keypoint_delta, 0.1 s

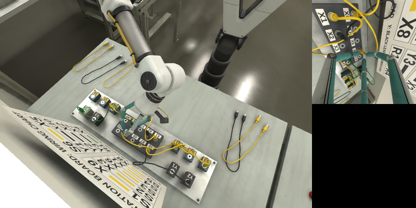R -129 587 188, -55 78 -29, -76 -62 -21, 20, tips 0 -22 199, 12 8 200, -12 7 199. Base. Camera 688, -2 89 46, 100 2 0

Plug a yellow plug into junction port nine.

R523454518511507506503505502t500501500i501500500m500500500 B500500500
